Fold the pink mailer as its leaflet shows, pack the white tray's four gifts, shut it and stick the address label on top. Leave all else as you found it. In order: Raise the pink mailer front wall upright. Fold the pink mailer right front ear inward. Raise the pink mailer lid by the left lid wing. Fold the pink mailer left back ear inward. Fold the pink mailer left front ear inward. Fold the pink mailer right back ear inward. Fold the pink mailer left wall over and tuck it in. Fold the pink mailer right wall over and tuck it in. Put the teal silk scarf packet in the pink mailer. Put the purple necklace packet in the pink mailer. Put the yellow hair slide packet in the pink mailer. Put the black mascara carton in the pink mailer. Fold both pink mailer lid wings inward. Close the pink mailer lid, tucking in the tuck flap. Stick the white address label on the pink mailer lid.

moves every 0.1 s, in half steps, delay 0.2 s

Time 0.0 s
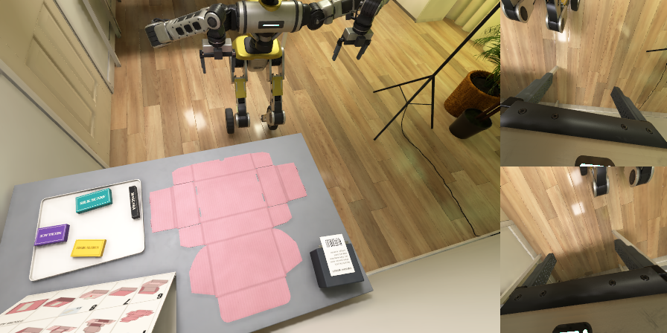C562 R478666452500600500599500516110e417643473 L622662482500600500599500515110e657622543

hold
R500496500 L500496500
R500488500e500488500 L500488500e500488500
R500474500e500474500 L500474500e500474500
R500464500e500464500 L500464500e500464500
R500454500e502458499 L500454500e498456501
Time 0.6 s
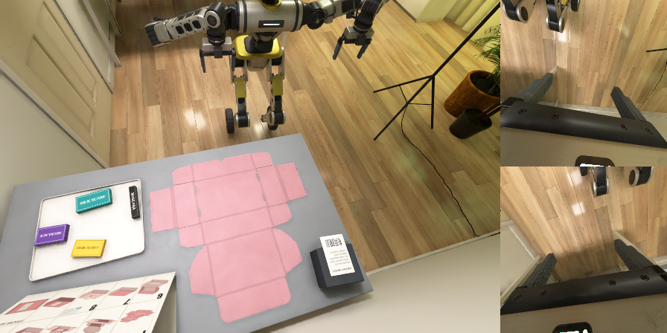C562 R478662452500600500599500515110e417640473 L622659482500600500599500515110e657619543

R500452500e502458496 L500452500e498454501
R500454500e502458499 L500454500e500456500
R500460500e500458500 L500458500e500458500
R500460500e500458500 L500460500e500460500
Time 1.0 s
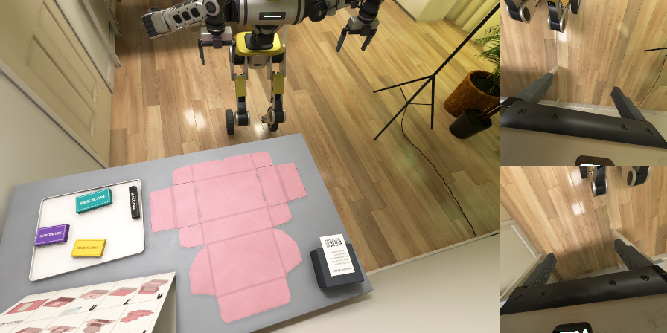C562 R478652452500600500599500515110e418630473 L622649482500600500599500515110e657609543

R500460500e500460500 L500460500e500460500
R500460500e500460500 L500460500e500460500
R500460500e500460500 L500460500e500460500
R500460500e500460500 L500460500e500460500
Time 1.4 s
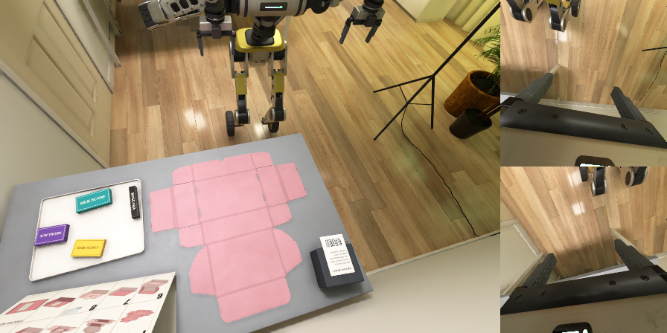C562 R478643452500600500599500515110e418621473 L622640482500600500599500515110e657600543

R500462500e500460500 L500462500e500462500
R500464500e500462500 L500464500e500464500
R500464500e500464500 L500464500e500464500
R500464500e500464500 L500466500e500464500
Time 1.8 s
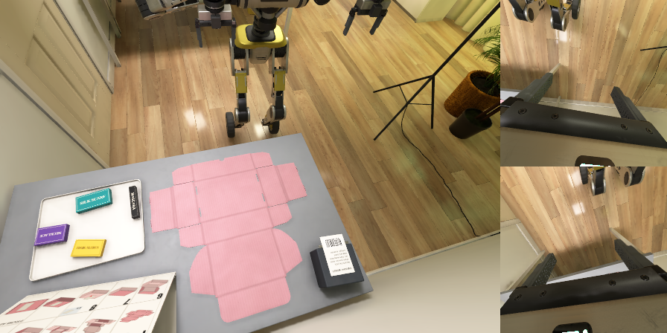C562 R478634452500600500599500516110e418612473 L622631482500600500599500515110e656591543

R500464500e500464500 L500464500e500464500
R500468500e498466501 L500466500e502466499
R500476500e496468505 L500476500e503472498
L500490500
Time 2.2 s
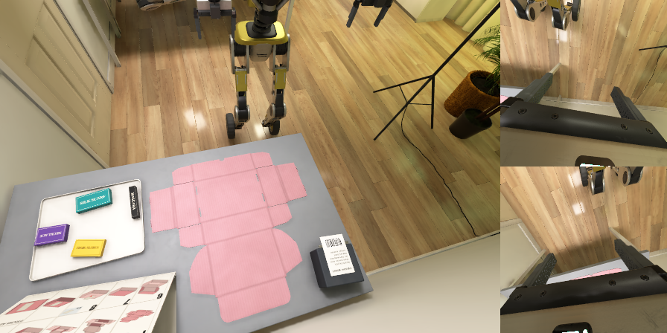C562 R478626452500600500599500515110e418604473 L622623482500600500599500515110e657583543

hold
hold
hold
hold
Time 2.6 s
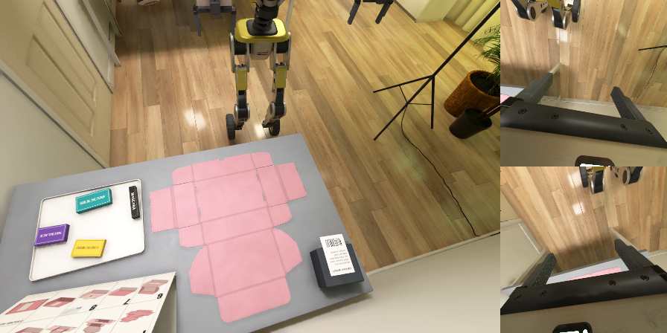C562 R478625452500600500599500516110e417602473 L622622482500600500599500515110e657582543

hold
L497500499
L492502498499496505500
L484506496498492513500
L475508493499488519500
L463508491500484523500
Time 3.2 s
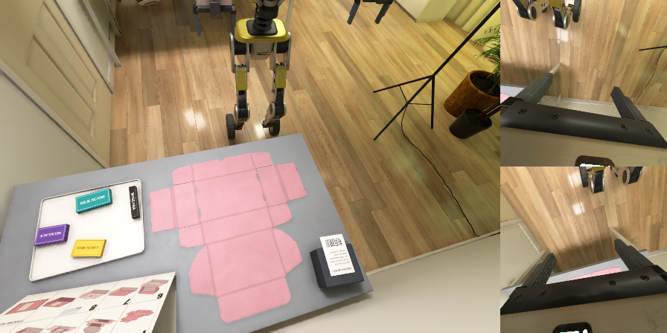C562 R478625452500600500599500515110e417602473 L621622481497600499598503517110e657583543

L454508488499478531500e505516501
L444506486500474539500e507526500
L437498483501468546500e507530500
L431490480507462552500
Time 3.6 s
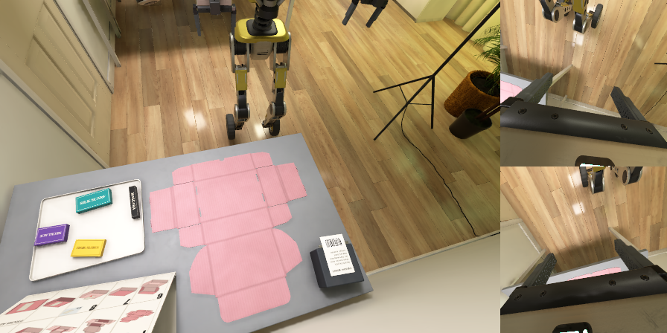C562 R478625452500600500599500515110e417602473 L612624479477597497592523531110e659587543

L424482477513458559500
L422472473519454565500
L426458468525452571500
L432444463533450578500
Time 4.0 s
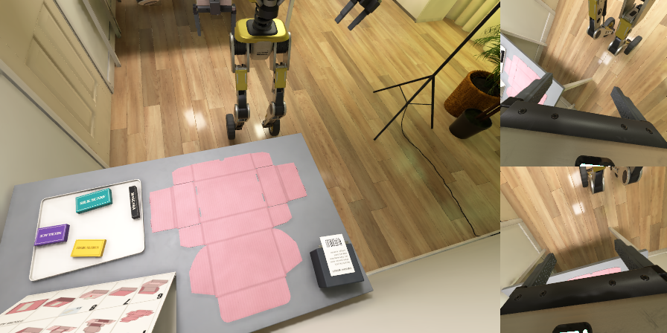C562 R478625452500600500599500516110e417602473 L596621474441580491562552558110e660594542

L445432456544448585500
L460424447556448590500e504556495
L479420440564452595500
L500422431573456599500
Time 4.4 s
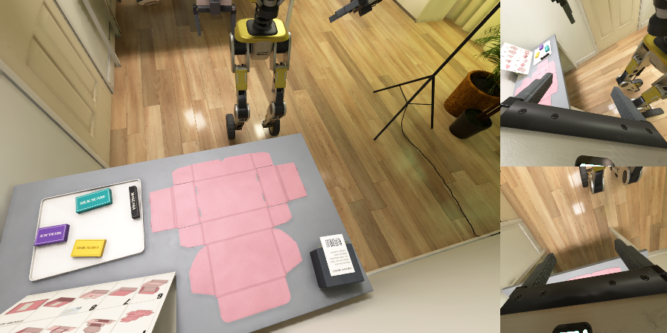C562 R478625452500600500599500515110e417602473 L582608465410538478499549587110e661606541

L521434424583462604500e494562490
L539450415588468609500e491572489
L556474410593472613500e487568485
L566504406599480616500e485564486
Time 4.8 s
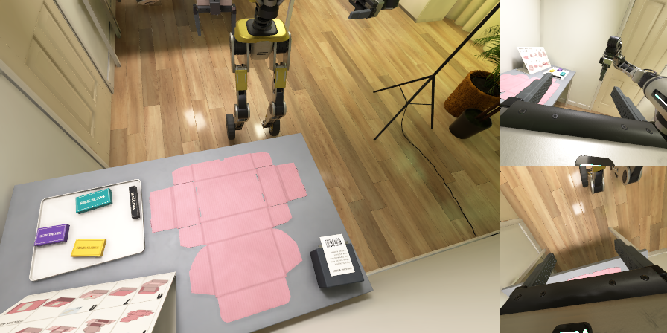C562 R478625452500600500599500516110e417602473 L584593450412486455459474587110e660619539

L565538409603486618500e480568486
L557570414603488618500
L544596424600490613500
L525612439595492605500
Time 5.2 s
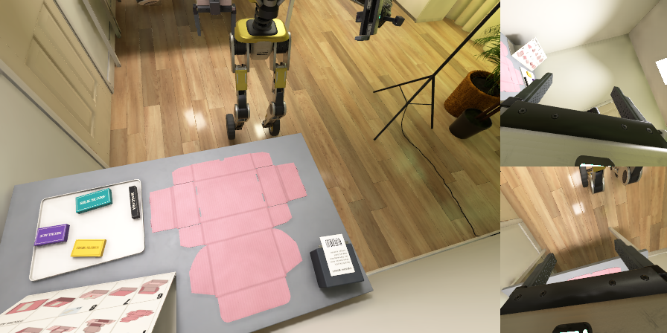C562 R478625452500600500599500515110e417602473 L598596430445468423510406532110e656633536

L506616455590490591500e477544476
L493610472583488577500e481532474
L485602486577486562500e484522472
L477598500574486552500e487516470
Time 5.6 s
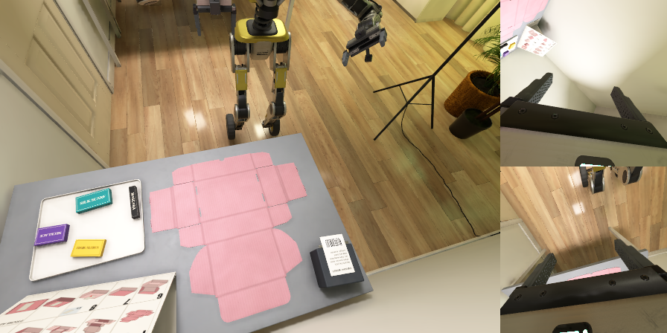C562 R478625452500600500599500515110e417602473 L602621418466497406575439475110e651643531

L470594513570486545500e489514469
L466588524569486539500e489512469
L463580535567488533500e487510470
L463572544564488528500e487508470
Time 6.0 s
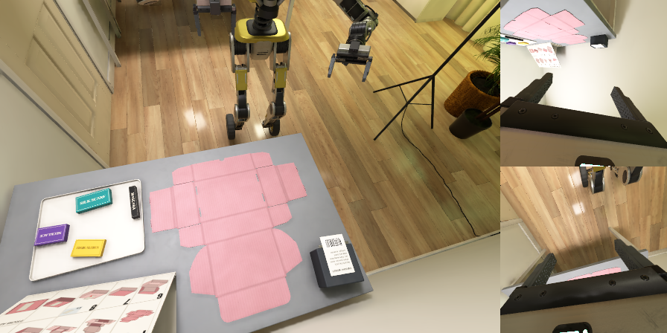C562 R478625452500600500599500515110e417602473 L596642419470536412593491465110e648646524

L465564552560488521500e490506471
L467556558557488515500e490504471
L472548560554488510500
L477540560550490506500
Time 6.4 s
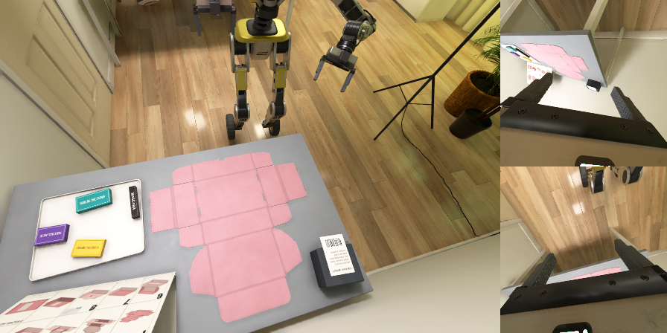C562 R478625452500600500599500515110e417602473 L588658429467568434594525478110e646648518

L482532557545490502500
L485524555540492498500
L490518550535494496500
L494514545532494495500
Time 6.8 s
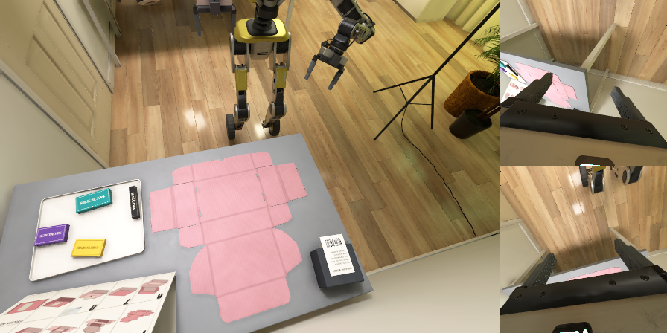C562 R478625452500600500599500515110e417602473 L583666442469586460594533497110e644649513

L497512539527494494500
L498508533520496495500
L499504526516498495500
L499502519511498496500
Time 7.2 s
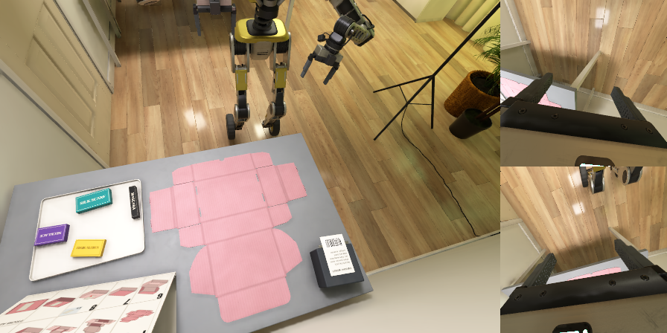C562 R478625452500600500599500515110e417602473 L582669452474594479595529509110e642649509

L500502512508498498500
L501502506
L501500502502500499500
hold
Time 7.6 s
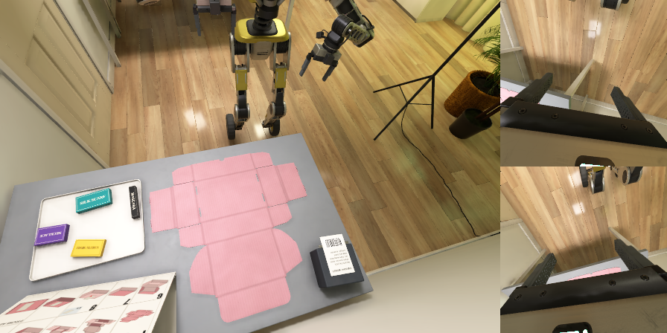C562 R478625452500600500599500516110e417602473 L581669455476596486596526512110e642648508

hold
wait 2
R504500502501500497500
R512504505503502494500
R518508508506502490500
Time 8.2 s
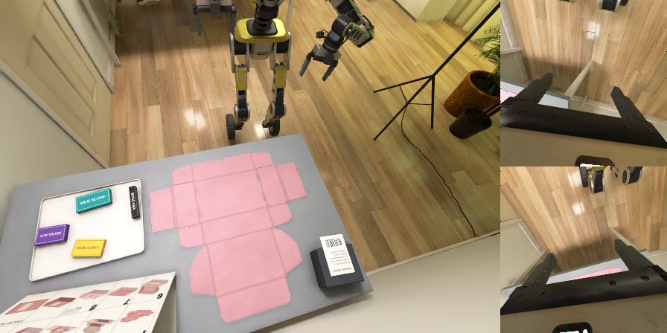C562 R478625452500600500599500516110e417602473 L581669456476596486596525512110e642648508

R527508510508502486500
R533508513511504482500
R542510517515506478500
R550508522517508474500
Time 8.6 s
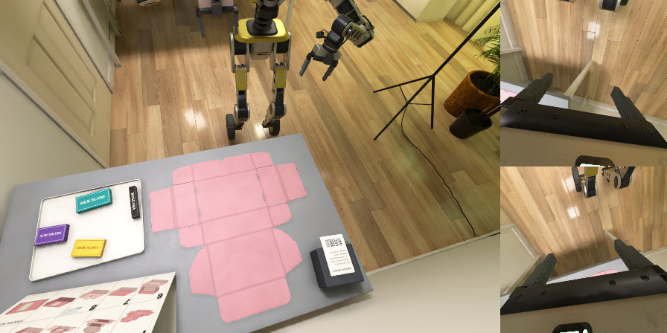C562 R483627454509599505599490513110e417604473 L581669456476596486596525512110e641648508

R556504525520510470500
R563500529524514465500
R565494529529516462500
R568484530533520460500
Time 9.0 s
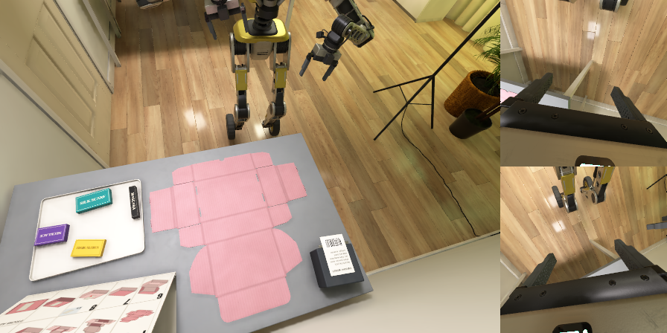C562 R495628459530594518595469504110e417607474 L582669456476596486596525512110e642648508

R572474528538524457500
R571464524542526457500
R567456517548530459500
R563448505552534458500
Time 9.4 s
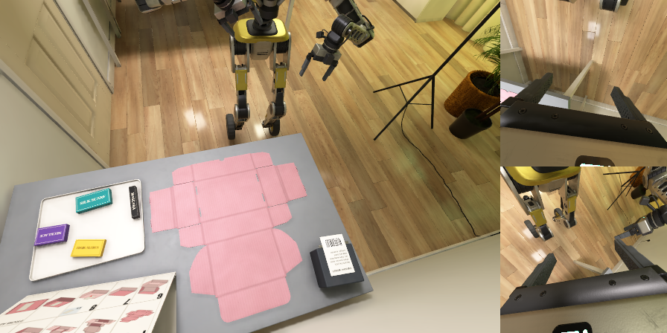C562 R510624466560573533580444477110e416611475 L582669456476596486596525512110e642648508

R558440492558538457500
R551436476564540459500
R540436456567542459500
R528440440570546462500
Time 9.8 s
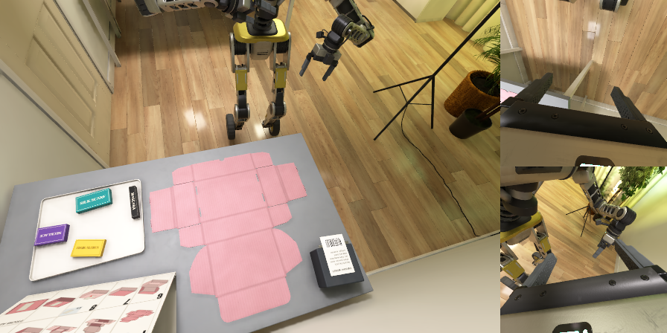C562 R524612466587534535549443434110e415615478 L581669456476596486596525512110e642648508

R516448424576548463500
R505456409579546464500
R495466399580546463500
R485478391581546465500
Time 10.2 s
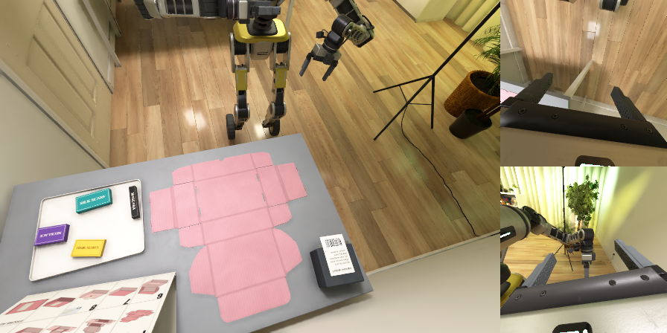C562 R529599451599494509508483402110e414620481 L581669456476596486596526512110e642648508

R476494389584544465500
R466514393584542465500
R460536398584542465500
R455558406583542468500
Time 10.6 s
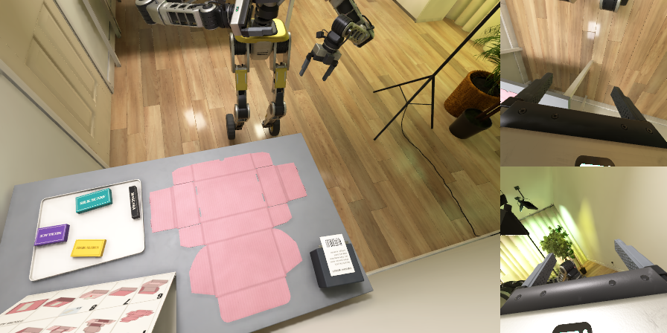C562 R525596427590476465479547414110e415625482 L582669456476596486596525512110e642648508

R451580420584540473500
R451596438585538474500
R453606458581538476500e510528506
R456608475578536478500e512530505
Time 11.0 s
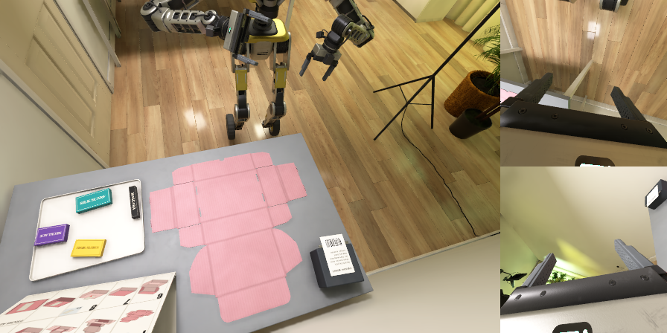C562 R515611408570494428476592469110e416631483 L582669456476596486596525512110e642648508

R461608492575534482500e513530502
R467602507572532484500e514528501
R475594521567530484500e516528500
R481586532564526486500e516528500
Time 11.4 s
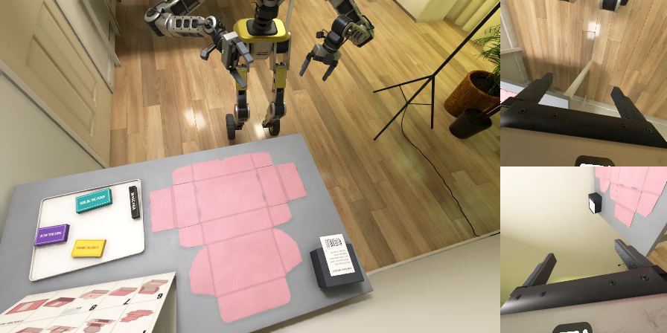C562 R506635404550531420492595532110e419638484 L582669456476596486596525512110e642648508

R486578540559524489500e516526500
R487568545555522491500e516524500
R489558548550518494500e516522500
R491552549545514497500e514520501
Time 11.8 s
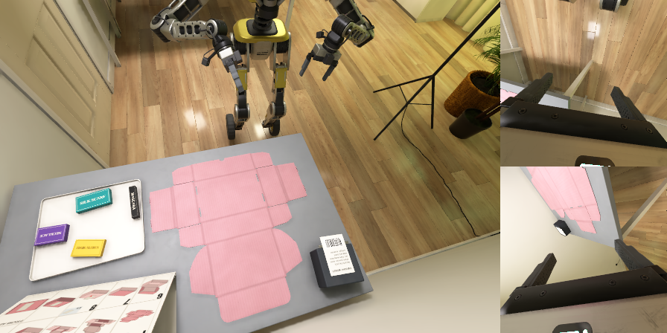C562 R502653411540563433511569571110e422643484 L581669456476596486596526512110e642648508

R493542548541512499500e513516499
R494534545537512500500e512514500
R495528540531510501500e510514501
R495522535523506500500e508512502
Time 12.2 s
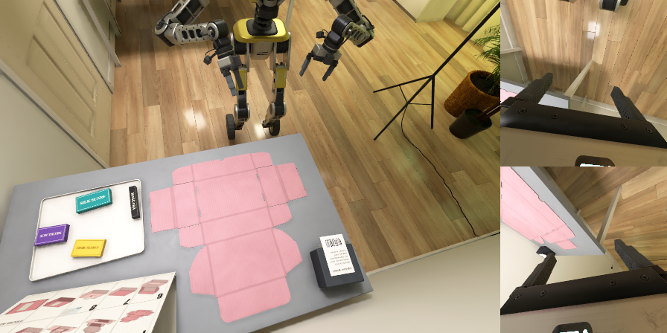C562 R500664422536581454521541589110e425647485 L581669456476596486596526512110e642648508

R495516528519504501500e505508501
R498510520514504501500e506506499
R500506512508502502500
R499504505503500501500
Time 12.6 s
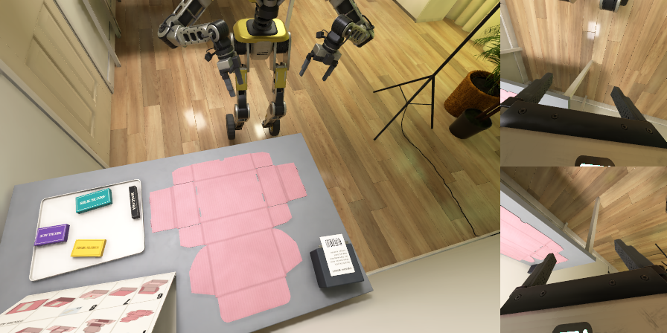C562 R499668429533588467526526593110e426649485 L582669456476596486596525512110e642648508

hold
hold
hold
B501500498
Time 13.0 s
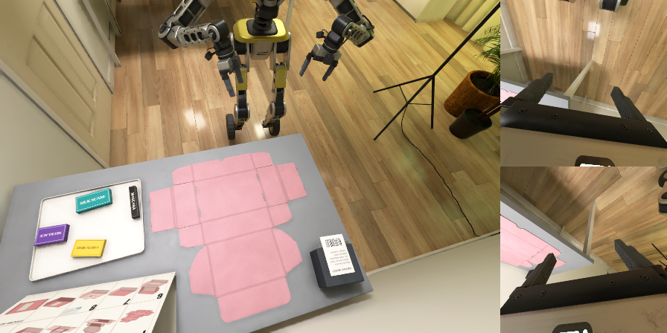C562 R499669430533589468526523594110e426649485 L581669456476596486596525512110e642648508

B503500492
B506500484
R500500500 B509500475
B511500467
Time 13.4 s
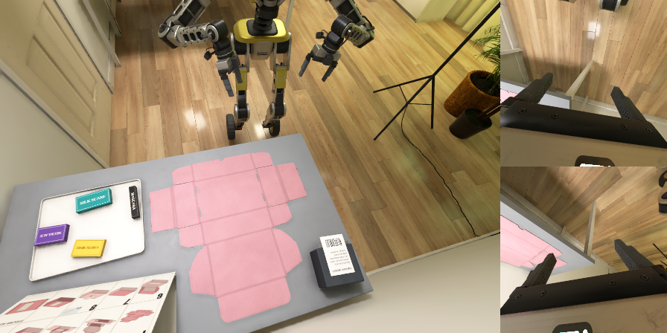C562 R496669430532589468529524593110e425649487 L580669453476596487596526510110e641648504

B514499460
R498500501 B517499453
B519499447
L499500498 B521499441
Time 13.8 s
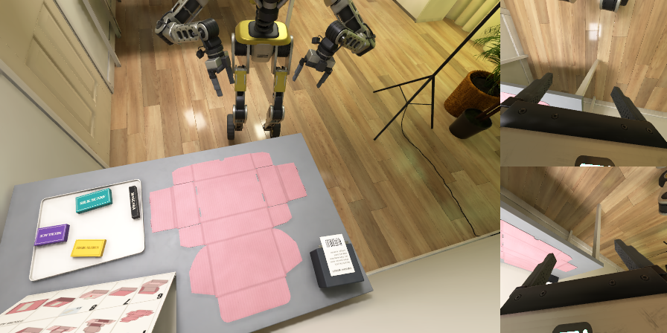C562 R484669429528589464540524589110e420649494 L569669442474596490597525498110e636648485

B522499435
L497500499500502500500 B524498431
B526498427
R497500499502502499500 B527498424
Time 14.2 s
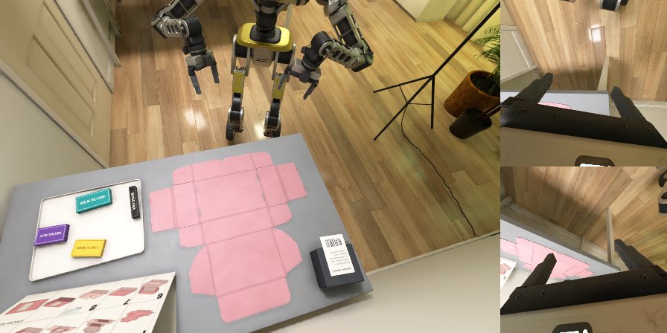C562 R464669430520589459556524579110e414649507 L550669426473596495594526479110e624648455

B527498421
B528498420
B528498419
B528498419
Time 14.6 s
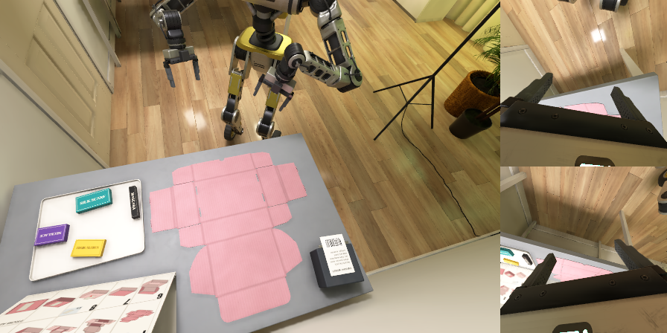C562 R440669437510589456574523563110e410649523 L522669412473596502586525456110e601648422

B528498420
B528498423
B526498425
B525498428
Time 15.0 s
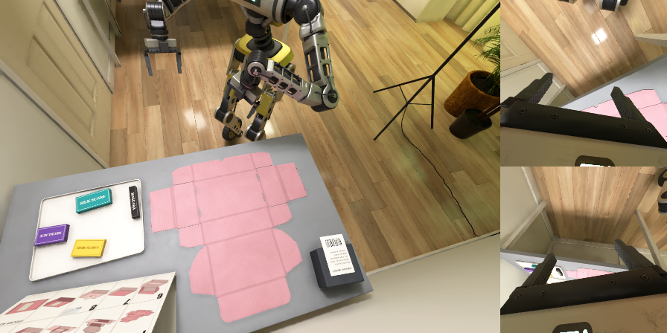C562 R418669450499589455588523543110e410649541 L492669405474596509573525436110e571648396

B524499432
B522499438
R502500499 L502500499 B520499443
B518499449
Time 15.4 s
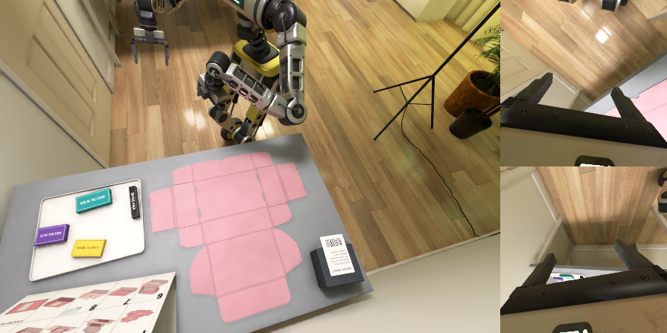C562 R402669465489589456595523523110e414649555 L465669405476596514558525423110e540648379

B515499456
B513499463
B510500470
R499500498 B508500478
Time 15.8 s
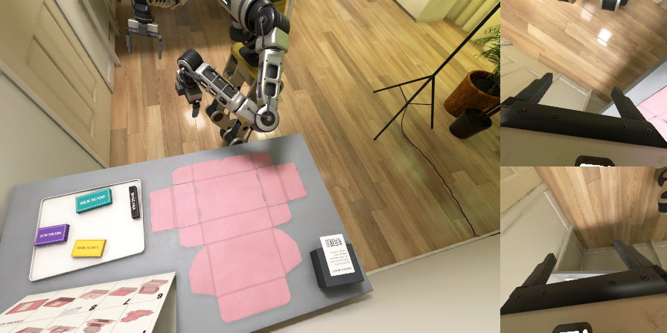C562 R394669477483589458597523510110e418649564 L448669409479596517546525415110e519648373

R501500497 L502500499 B505500486
R501500497501498502500 L502500499500498500500
B504500505
R500500500500500500500 B510500517
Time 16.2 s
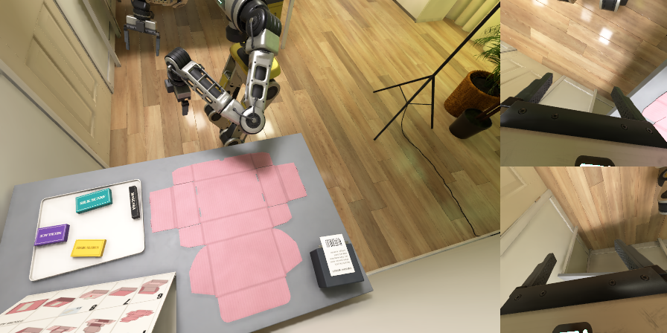C562 R391669481481589459597523506110e419649567 L442669411479596518543525413110e511648371

R497502499 B519501530
L499502498 B527501542
R501500497 L501502497 B533501552
B538502560
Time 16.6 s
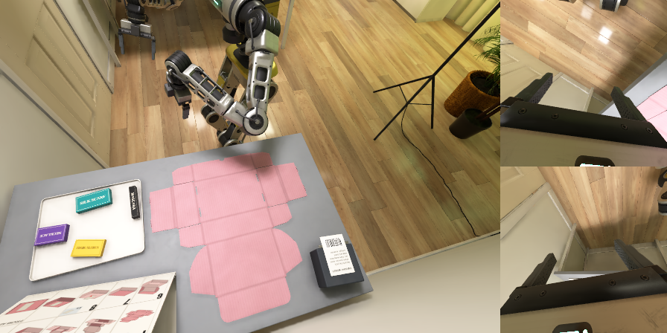C562 R386669467485589457596523514110e406649555 L443669402478596516550525417110e515648368

R499500498 B543503566
B546503571
B546503574
R502500499 B546503574
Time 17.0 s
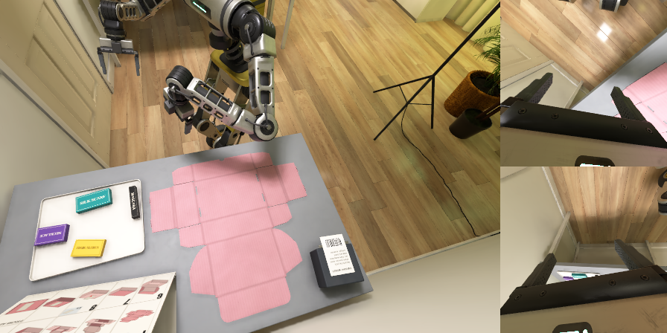C562 R377669433494589455592523533110e379650524 L445669381475596511566525429110e523648362

B544503571
B541503565
B537502558
B532502550
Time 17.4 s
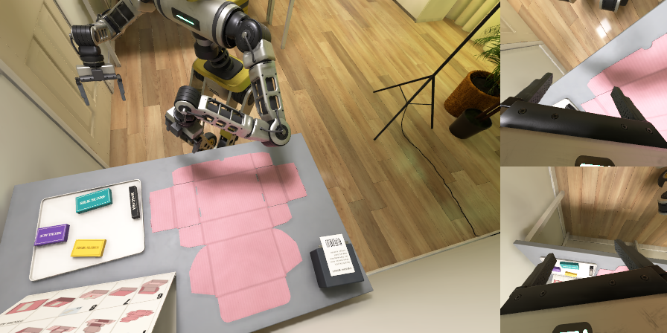C562 R375669395504589455582523552110e357650484 L454669359473596506580526445110e533648359

B525501540
R499498503 B517500528
B509500515
L498498501 B503500507
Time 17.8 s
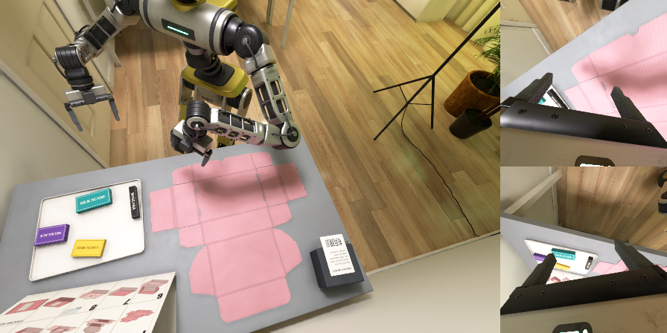C562 R378669373509589456575523562110e349650459 L460670348473596502586526456110e540648357

B500500510
B499500520
B500500532
B501500544
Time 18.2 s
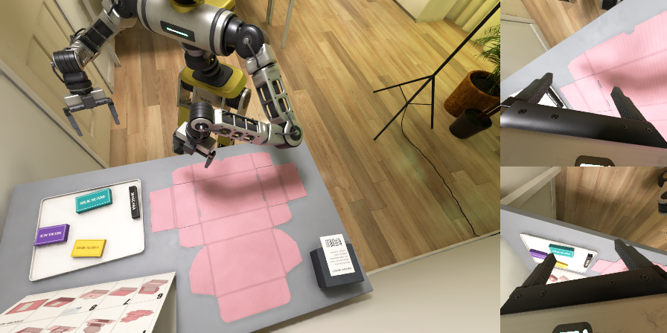C562 R380669370511589456572523565110e348649454 L464669347473596501588525459110e542648360

L502500499 B501500553
L503500501 B500500561
R502500499 B500500567
B500500572
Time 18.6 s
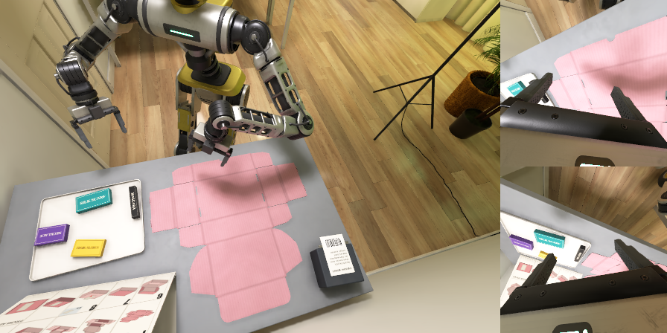C562 R393669357518589459561523576110e348649436 L479669348473596497593525474110e555648373

B500500575
B500500576
B500500575
B500500573
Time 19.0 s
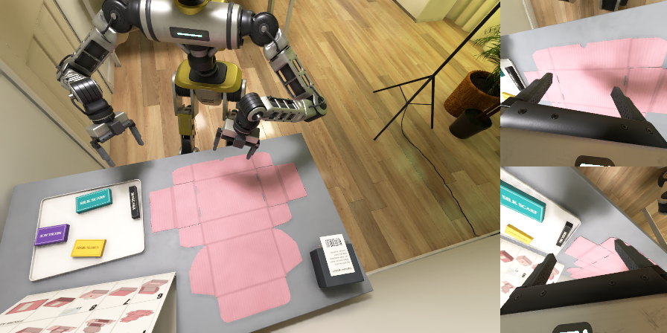C562 R415669343527589464542523588110e354650409 L501669354474596490597526496110e569648396

B500500568
B500500562
B500500554
B500500546
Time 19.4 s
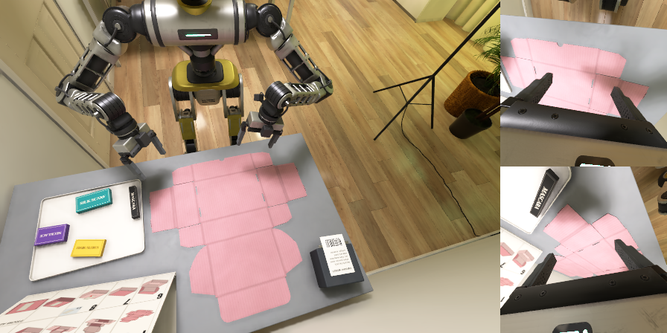C562 R438669335534589470523523595110e364650387 L520669364477596485595526516110e577648419

B500500536
R498500501 B500500524
L499500498 B500500512
R497500499
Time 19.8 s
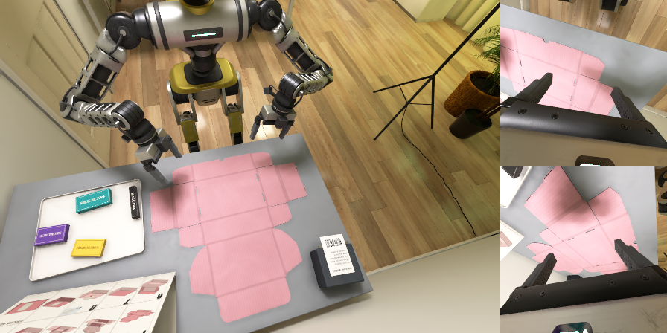C562 R451669333537589474512523597110e371650376 L528669371479596483593526527110e579648432

hold
hold
hold
R517522538497486499484 L484512461500502504480e495494471
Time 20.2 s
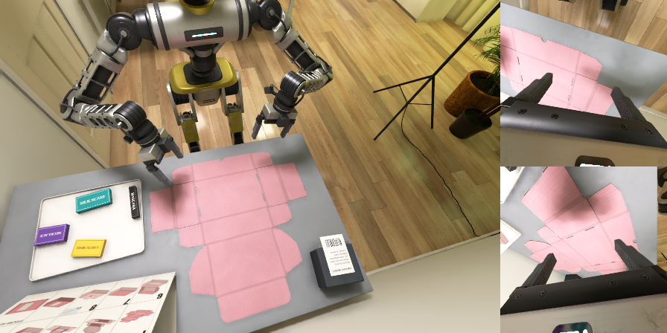C562 R451669333537589474511523597110e371649375 L529669371479596483593525528110e579648433

R536544574495472499468 L469526423501502509460e479500443
R542550584494466497500 L463532408501502509500
R543546583494466497484 L462532406499502510476
R542546584494466497500 L465532407499502510500
